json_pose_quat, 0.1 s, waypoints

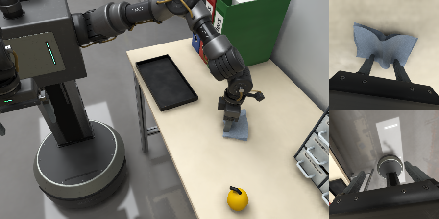R 505 14 250, 0 0 -100, 0 -100 0, 110. L 516 616 14, -1 0 -100, 86 -50 -1, 54. Camera 1011 196 769, -62 22 -75, 34 94 0
{"right": {"position": [0.505, 0.014, 0.250], "rotation": [0.000, 1.000, 0.000, 0.000], "gripper": 0.110}, "left": {"position": [0.516, 0.616, 0.014], "rotation": [0.001, -0.867, -0.498, 0.004], "gripper": 0.054}}

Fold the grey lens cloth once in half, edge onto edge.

{"left": {"position": [0.515, 0.616, 0.009], "rotation": [0.001, -0.868, -0.496, 0.001]}}
